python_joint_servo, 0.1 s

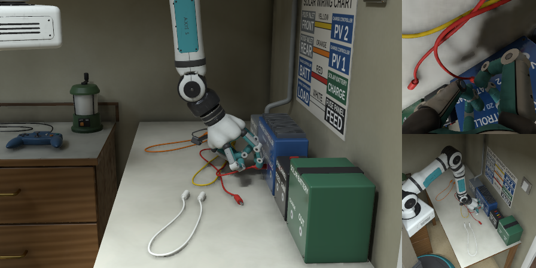R joints 7 66 108 21 -30 -4, 604 -112 46, 52 -25 -82, 74 -35 57, 41, tips 0 28 100, 26 -8 108, 16 24 147, -16 23 147, -25 -8 109. Torso joints 880. Base. Camera -28 -1052 456, 45 85 -28, 89 -46 0
arm.servo_j([0.122, 1.160, 1.887, 0.373, -0.521, -0.067])
arm.gripper.move(0.041)
arm.move_thumb(0.000, 0.028, 0.100)
arm.move_index(0.026, -0.008, 0.108)
arm.move_middle(0.016, 0.024, 0.147)
arm.move_ring(-0.016, 0.023, 0.147)
arm.move_little(-0.025, -0.008, 0.109)
torso.move(0.880)
base.move(0.000, 0.000, 0.000)

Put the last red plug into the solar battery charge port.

arm.servo_j([0.122, 1.147, 1.901, 0.372, -0.523, -0.066])
arm.gripper.move(0.040)
arm.move_middle(0.017, 0.024, 0.147)
